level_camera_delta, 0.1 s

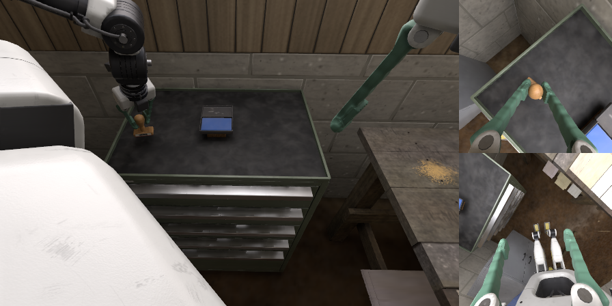R 183 187 174, 0 100 0, 69 0 -72, 124. L -283 499 592, -23 93 29, 78 0 62, 22. Camera 579, 0 74 67, 100 0 0

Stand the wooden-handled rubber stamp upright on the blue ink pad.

R500500500 L500470500500500500493
